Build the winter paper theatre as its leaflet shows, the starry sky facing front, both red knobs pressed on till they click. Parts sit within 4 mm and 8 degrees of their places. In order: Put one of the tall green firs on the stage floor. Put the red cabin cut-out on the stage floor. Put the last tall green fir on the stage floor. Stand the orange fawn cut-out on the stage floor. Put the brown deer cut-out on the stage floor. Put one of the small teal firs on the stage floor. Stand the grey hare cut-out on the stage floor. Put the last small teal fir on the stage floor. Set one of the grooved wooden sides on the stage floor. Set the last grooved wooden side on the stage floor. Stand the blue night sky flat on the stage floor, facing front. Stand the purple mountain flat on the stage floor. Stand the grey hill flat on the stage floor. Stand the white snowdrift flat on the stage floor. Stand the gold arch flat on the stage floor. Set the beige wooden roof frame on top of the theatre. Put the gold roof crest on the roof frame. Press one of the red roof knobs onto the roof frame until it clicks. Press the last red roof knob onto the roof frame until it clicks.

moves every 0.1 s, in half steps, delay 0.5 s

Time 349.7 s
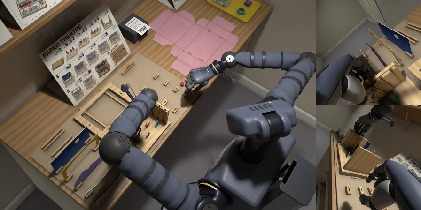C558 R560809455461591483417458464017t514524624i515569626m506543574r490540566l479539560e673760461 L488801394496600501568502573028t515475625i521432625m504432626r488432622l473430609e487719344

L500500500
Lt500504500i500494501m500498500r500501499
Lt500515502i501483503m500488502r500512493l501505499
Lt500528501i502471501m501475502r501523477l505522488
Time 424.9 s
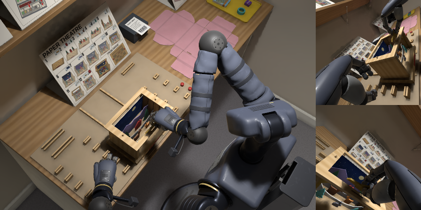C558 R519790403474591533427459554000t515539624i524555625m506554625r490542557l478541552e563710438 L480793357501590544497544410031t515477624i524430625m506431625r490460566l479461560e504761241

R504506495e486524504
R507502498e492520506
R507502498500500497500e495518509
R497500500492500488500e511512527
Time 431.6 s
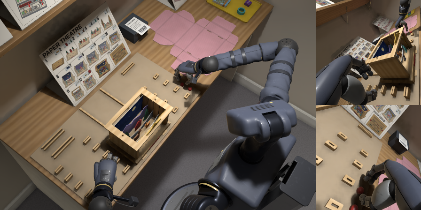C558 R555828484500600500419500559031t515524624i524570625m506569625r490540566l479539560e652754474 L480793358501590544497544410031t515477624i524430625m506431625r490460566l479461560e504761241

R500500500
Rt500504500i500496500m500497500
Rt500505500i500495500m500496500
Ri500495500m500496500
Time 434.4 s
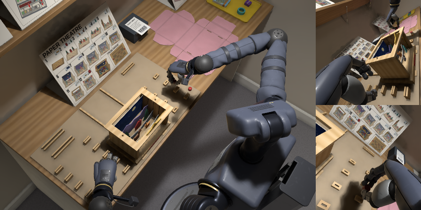C558 R540803464500600500420500559008t515535623i524556625m505560625r490541557l478541552e638745478 L480793358501590544497544410031t515477624i524430625m506431625r490460566l479461560e504761241

R442468423
R442470423e407464464
R440474422e408466457
R440476422e410472451
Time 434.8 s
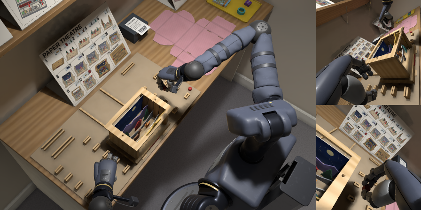C558 R528793447500600500419500559008t515535623i524556625m505560625r490542556l478542551e617735478 L480793358501590544497544410031t515477624i524430625m506431625r490460566l479461560e504761241

R440480422e414478447
R439484420499500502500e418484442
R439490420e419490438
R439496420e423494433
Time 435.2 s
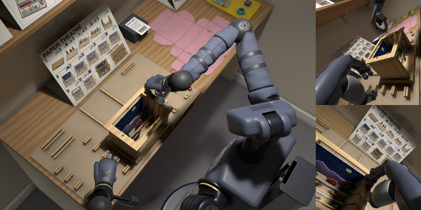C558 R515787430500600500419500559008t515535623i524556625m505560625r490542556l478542551e596727472 L480793358501590544497544410031t515477624i524430625m506431625r490460566l479461560e504761241

R440508422
R445522426
R463540448
R481550473
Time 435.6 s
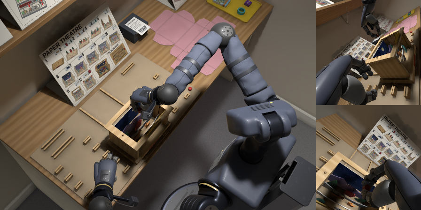C558 R501783412500600500420500559008t515535623i524556625m505560625r490542556l478542551e576722460 L480793358501590544497544410031t515477624i524430625m506431625r490460566l479461560e504761241

R492534491
hold
R502500501
hold
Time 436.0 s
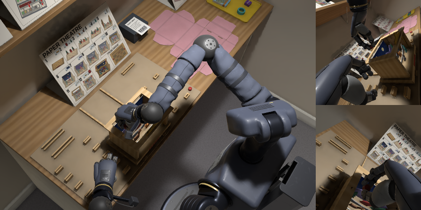C558 R489786395501600500419501559008t515535623i524556625m505560625r490542556l478542551e560723445 L480793358501590544498544410031t515477624i524430625m506431625r490460566l479461560e504761241

Rt500513496m500490495r500501499
hold
hold
R502500501
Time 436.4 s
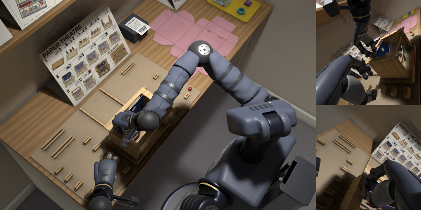C558 R487792393500600500420500559008t515535623i524556625m505560625r490542556l478542551e555727442 L480793358501590544497544410031t515477624i524430625m506431625r490460566l479461560e504761241

R502500501
hold
Rt501515495i499494497m500492496
hold
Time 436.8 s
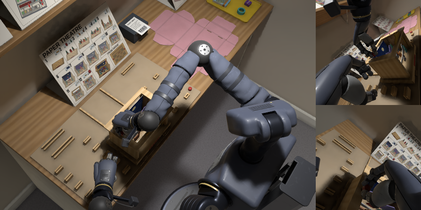C558 R487792393500600500419500559008t515534624i524555625m505559624r490543556l478542551e556727442 L480793358501590544497544410031t515477624i524430625m506431625r490460566l479461560e505761241

R502504501500500503500
R502510501499500507500
R502514501496500507500
R502514501
R500510500
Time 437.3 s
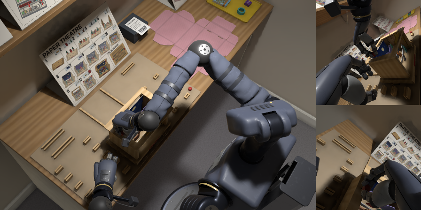C558 R487792393500600500419500559008t515534624i524555625m505559624r490543556l478542551e556727442 L480793358501590544497544410031t515477624i524430625m506431625r490460566l479461560e505761241

R500508497e498496496
R501506498
R500504500
hold
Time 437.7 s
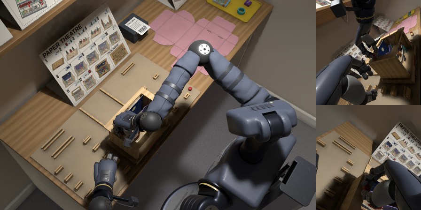C558 R487794393496600498420498559008t515534624i524555624m505559624r490543556l478542551e556728443 L480793358501590544497544410031t515477624i524430625m506431625r490460566l479461560e505761241

R500502500
hold
hold
Rt500508498i499497499m500496498
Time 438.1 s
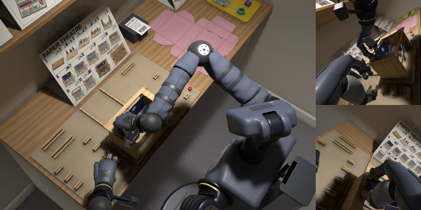C558 R487796393496600498420498559008t515534624i524555624m505559624r490543556l478542551e556728443 L480793358501590544497544410031t515477624i524430625m506431625r490460566l479461560e505761241

Rt500499500i500500501m500499500
Rt500498500i500502500m500501500
Rt500497500i500503500m500502500
Rt500497500i500504500m500504500
Rt500492500i500510500m500508500r500499502l500499501
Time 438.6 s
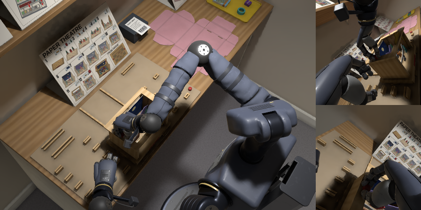C558 R487796393496600498420498559008t515534624i524555624m505559624r490543556l478542551e556729443 L480793358501590544497544410031t515477624i524430625m506431625r490460566l479461560e504761241

Rt500491500i500509500r500498506l500500503
Rt500491501i500507501m501504501r500499504l500499503
Rt500493501r500499503l501498506
Rr500499505
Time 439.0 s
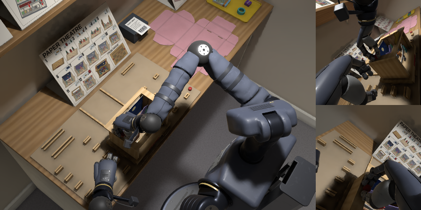C558 R487796393496600498420498559013t515532624i524558625m505562624r490543556l478542551e556729443 L480793358501590544497544410031t515477624i524430625m506431625r490460566l479461560e504761241

R502490501i499501500l500500503
R503472503r500501503l500500502
R503468503t500505500i500494500m500495500r500500502
Rl501499501
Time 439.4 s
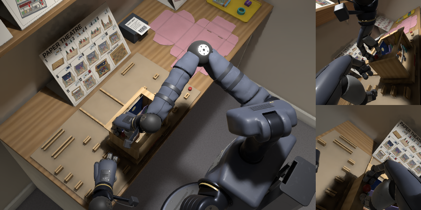C558 R487796393496600498420498559029t515524624i524568625m506569625r490541560l478541554e556729443 L480793358501590544497544410031t515477624i524430625m506431625r490460566l479461560e504761241

R500496503t500506500i500493500m500495500r500500501
Rt500505500i500493500m500495500
Rt500505500i500494500m500495500
Rt500505500m500494500
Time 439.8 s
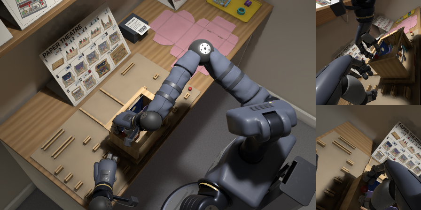C558 R488792393496600498420498559033t515520624i523569626m506569625r490540565l478540559e557727443 L480793358501590544497544410031t515477624i524430625m506431625r490460566l479461560e505761241

Rt500505500m500495500
Rt500505500
Rt500505500
Rt500502499i500498499m500499499
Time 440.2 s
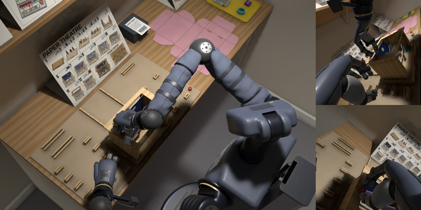C558 R488791394496600498420498559017t515528624i524559626m506562626r490540566l479539560e557727444 L480793358501590544497544410031t515477624i524430625m506431625r490460566l479461560e505761241

R501502498t501506498i499496498m500497498r500500498l500500499
R501508498t500502500i500500499m500501500r500500499l500501500
R500512500i500502501m500501501r500500501l500500501
R500510500r500500501l500500501
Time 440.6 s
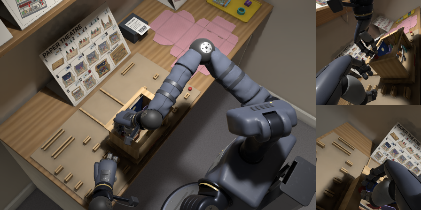C558 R488791394496600498420498559007t515534624i524556626m506556626r490540566l479539560e557727444 L480793358501590544497544410031t515477624i524430625m506431625r490460566l479461560e505761241

R500508500m500501501
R500508500m500502501
R500502500
R500486500500500500500
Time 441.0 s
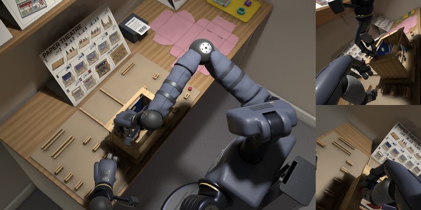C558 R488792394496600498420498559001t515538624i523554624m506555624r490540565l479539559e557727444 L480793358501590544497544410031t515477624i524430625m506431625r490460566l479461560e505761241

R500482500
hold
hold
hold
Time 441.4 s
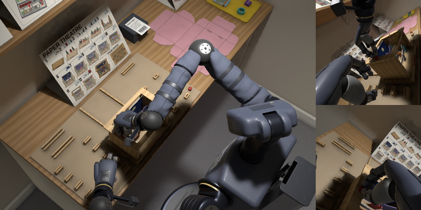C558 R488793394496600498420498559003t515538624i524556626m506555625r490540566l478539560e557728444 L480793358501590544497544410031t515477624i524430625m506431625r490460566l479461560e504761241

R511478512
R525460526
R547468550e552474544
R566486568501500498500t500496500i500504500m500504500
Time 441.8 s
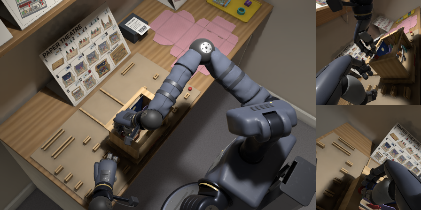C558 R488791394496600498420498559003t515538624i524556626m506556625r490540566l478539560e557727444 L480793358501590544497544410031t515477624i524430625m506431625r490460566l479461560e505761241

R572498576t500487500i500512500m500512500
R571504577500500497500t500487500i500513500m500513500
R569510576e587508562
R571514574t500496500e590510554
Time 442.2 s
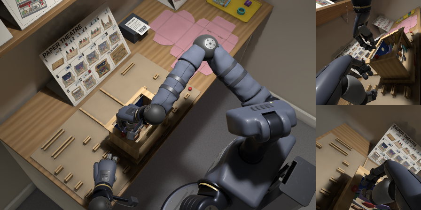C558 R491786398496600498420497559003t515538624i524556626m506556625r490540566l478539560e560724447 L480793358501590544498544410031t515477624i524430625m506431625r490460566l479461560e505761241

R571518574e594518550
R571520574e598524545
R571524574500500497500
R569526573
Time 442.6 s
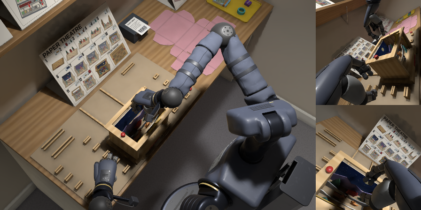C558 R507785415496600499420498559027t515526624i524568626m506568625r490540566l478539560e577723461 L480793358501590544497544410031t515477624i524430625m506431625r490460566l479461560e505761241

R569528573503500497500
R569530573
R568534572e614540504
R566538571
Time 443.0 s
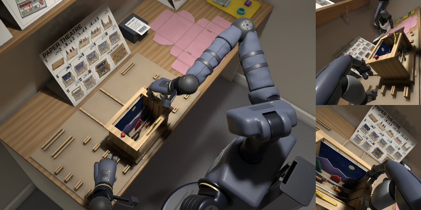C558 R522789431497600499420498559031t515524624i524570626m506570625r490540566l478539560e598727473 L480793358501590544497544410031t515477624i524430625m506431625r490460566l479461560e505761241

R565540569
R563544568500500497500
R561550567
R560556563
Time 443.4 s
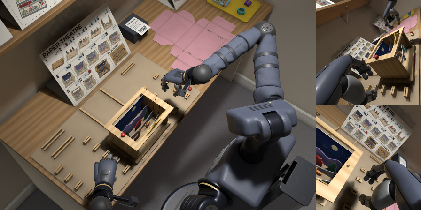C558 R538796448498600499419499559031t515524624i524570626m506570625r490540566l478539560e623736479 L480793358501590544498544410031t515477624i524430625m506431625r490460566l479461560e505761241

R555566559
R549572551501500498500
R533574535
R519566521
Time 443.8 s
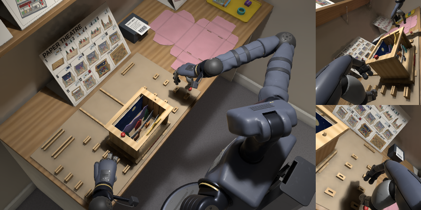C558 R552806463499600499419500559031t515524624i524570626m506570625r490540566l478539560e646747476 L480793358501590544497544410031t515477624i524430625m506431625r490460566l479461560e505761241

R508540509
R503512503
hold
hold
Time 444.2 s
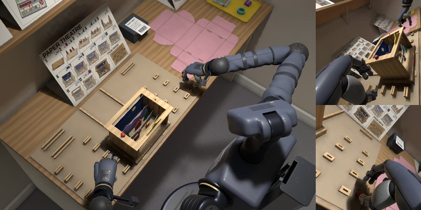C558 R563821475500600500419500559031t515524624i524570626m506570625r490540566l478539560e662755469 L480793358501590544497544410031t515477624i524430625m506431625r490460566l479461560e505761241

hold
hold
R497514500
R497526500
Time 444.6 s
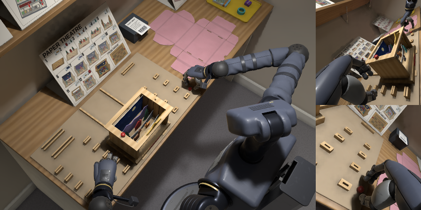C558 R565828477500600500419500559031t515524624i524570626m506570625r490540566l478539560e663756469 L480793358501590544497544410031t515477624i524430625m506431625r490460566l479461560e505761241

R498532499
R498530499
R500518500
hold
hold
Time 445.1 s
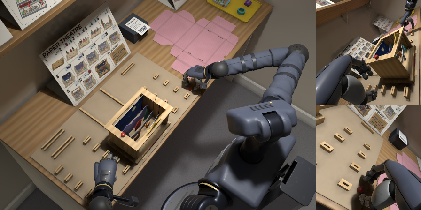C558 R565829477500600500419500559031t515524624i524570626m506570625r490540566l478539560e662756469 L480793358501590544497544410031t515477624i524430625m506431625r490460566l479461560e504761241

Rt500505500i500494500m500496500
Rt500506500m500495500
Ri500493500m500495500
Rt500504500i500493500m500495500
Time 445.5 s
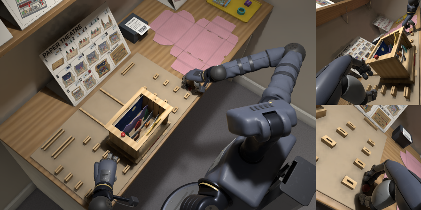C558 R565835477500600500419500559031t515524624i524570626m506570625r490540566l478539560e660757471 L480793358501590544497544410031t515477624i524430625m506431625r490460566l479461560e505761241

Rt500504500i500493500m500495500
Rt500504500i500493499m500495500
Rt500504500i500493499m500495500
Rt500501499i500498499m500499499
Rt501508497i499497498m500497498r500500499l501500499
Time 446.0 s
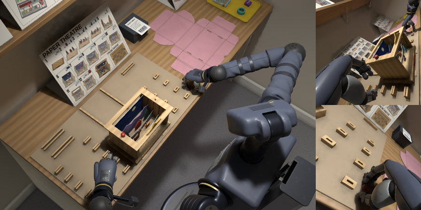C558 R565835477500600500419500559021t515529624i524564626m506566625r490540566l478539560e660757470 L480793358501590544497544410031t515477624i524430625m506431625r490460566l479461560e505761241

Rt501515495i498495498m500495497r500500497l501500497
Rt502518495i498492498m499493497
Rt502516495i498492497m499492497r500500497l501500497
R500498500r500500497l501500497
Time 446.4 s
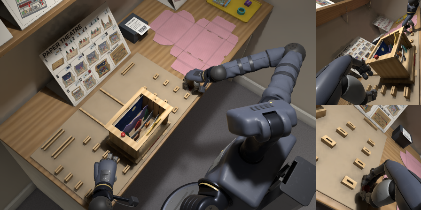C558 R565835477500600500419500559012t515532625i524556626m506560626r490540566l478539560e660757470 L480793358501590544497544410031t515477624i524430625m506431625r490460566l479461560e505761241

R500490500r500500497
R498478499r500500497l500500498
R495466496
R491456492t501514495r500501497l500500498
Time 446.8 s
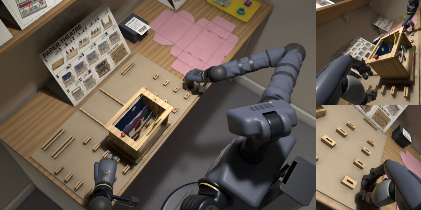C558 R565835477500600500419500559009t515534624i524556626m506560625r490540564l479539558e660757470 L480793358501590544497544410031t515477624i524430625m506431625r490460566l479461560e505761241

R477444478501502498500
R460432464
R447432454m500492496r499501499l500501499
R441436449
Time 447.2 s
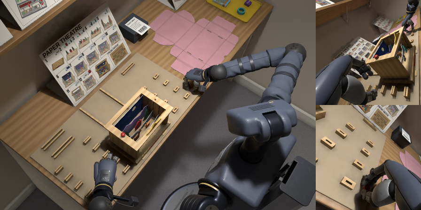C558 R565832477500600500419500559008t515535624i523556625m506560625r490540560l479539555e660757470 L480793358501590544497544410031t515477624i524430625m506431625r490460566l479461560e504761241

R438438446
R438442446t501512496i499493498m500494497r500501499l500501499
R437446445t502514496m500493497e408456520
R436448442t502515495i498492497m500492497r500502499l500501499
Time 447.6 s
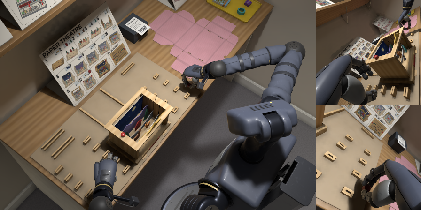C558 R560820473500600501420500560008t515535624i523556625m506560625r490541558l479539553e657755472 L480793358501590544497544410031t515477624i524430625m506431625r490460566l479461560e505761241

R435450441t501509497i499495498m500494498
R435452441
R434456442t501510497i499494498e402456489
R434462442i499495498e405460483
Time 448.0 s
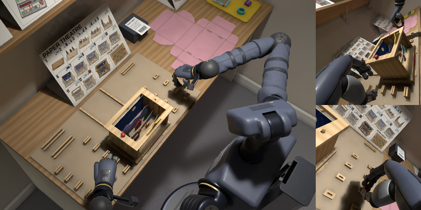C558 R546806461500600501420500560008t515534624i524556625m506560625r490541557l478541552e640749478 L480793358501590544497544410031t515477624i524430625m506431625r490460566l479461560e504761241

R447484451499498502500e423478483
R463506466
R482510485
hold
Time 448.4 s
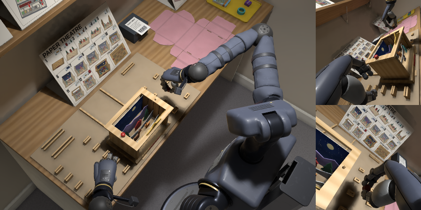C558 R532795448501600500420500560009t515534624i524555625m506560625r490543556l478541551e618739479 L480793358501590544497544410031t515477624i524430625m506431625r490460566l479461560e504761241

hold
hold
R500506497502500501500
R498512499504500501500
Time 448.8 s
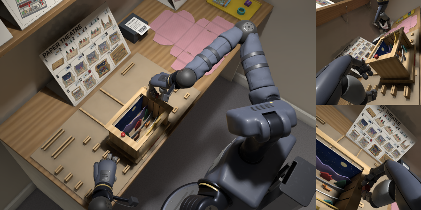C558 R520791437501600500419500559009t515534624i524555625m506560625r490543556l478541551e601733476 L480793357501590544497544410031t515477624i524430625m506431625r490460566l479461560e504761241

R500514500
R500512500
R501510498
R501508498
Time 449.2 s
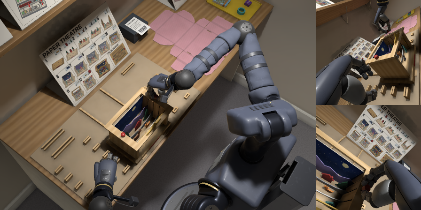C558 R520792437500600500419500559009t515534624i524555625m506560625r490543556l478541551e600734476 L480793358501590544497544410031t515477624i524430625m506431625r490460566l479461560e504761241

R500506500
R500504500
hold
hold
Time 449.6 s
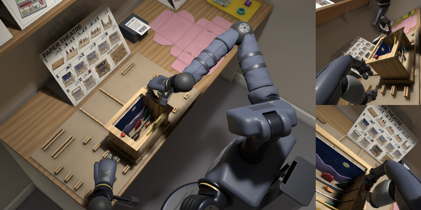C558 R519795436500600502419499559009t515534624i524555625m506560625r490543556l478541551e599735476 L480793358501590544497544410031t515477624i524430625m506431625r490460566l479461560e505761241

hold
Rt502508498i499496499m500496498
Rt501503499i499499499m500499499
Rt500499500i500501500m500501500
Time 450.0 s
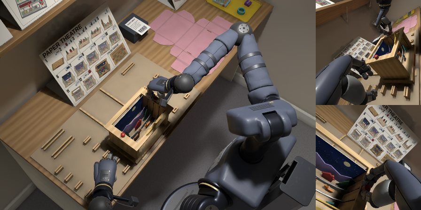C558 R519796436500600502419499559009t515534624i524555625m506560625r490543556l478541551e599736476 L480793358501590544497544410031t515477624i524430625m506431625r490460566l479461560e505761241

Rt500498500i500502500m500502500
Rt500497500i500503500m500503500
Rt500496500i500504500m500504500
Rt500491500i500511500m500507500r500498504l501499504
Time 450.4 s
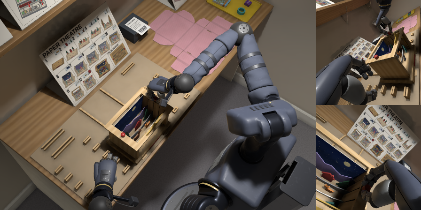C558 R519796436500600502419499559009t515534624i524556625m506560625r490543556l478541551e599736476 L480793358501590544497544410031t515477624i524430625m506431625r490460566l479461560e505761241

Rt500490500m500505500r500499503l500499503
Rt500491500r500498506l501498506
Rt500494500r500500504l500500503
R500498500t500496501i499500500r500500504l500500503
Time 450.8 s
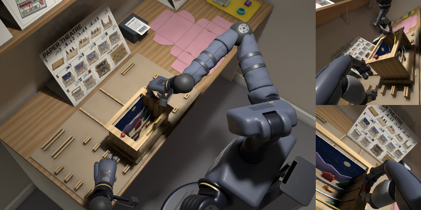C558 R519796436500600502419499559014t515532624i524559625m506563625r490543556l478541551e599736476 L480793358501590544497544410031t515477624i524430625m506431625r490460566l479461560e505761241

R500480503t500498501r500500502l500500502
R502464504t500502500r500500502
R502474501t500505500
Rt500505500r500499501l501500501
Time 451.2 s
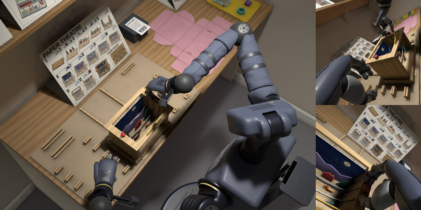C558 R519796436500600502419499559032t515522624i524569625m506569625r490541561l478539556e599736476 L480793358501590544497544410031t515477624i524430625m506431625r490460566l479461560e505761241

Rr500499501
Rt500504500i500497500m500496500r500499501
R502500501t500505500i500496500
Rt500505500i500496500m500496500
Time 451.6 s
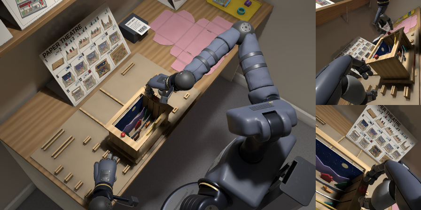C558 R520791437499600502419499559034t515520624i523568625m506569625r490541564l478540558e600734476 L480793358501590544497544410031t515477624i524430625m506431625r490460566l479461560e505761241

Rt500505500i500496500m500496500
Rt500504500i500496500m500496500
Rt500504500i500496500m500495500
Rt500504500i500496500m500495500
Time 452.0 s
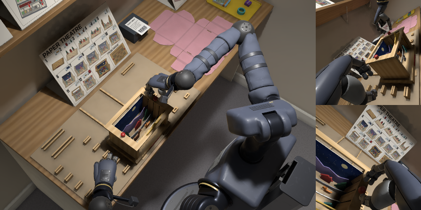C558 R520791437500600502419499559026t515526624i523567625m506567625r490540566l479540559e600734475 L480793358501590544497544410031t515477624i524430625m506431625r490460566l479461560e505761241

Rt500504500i500496500m500495500
Rt500504500i500496500
Rt500507498i500497499m500497499
Rt500502500i500498500m501500500
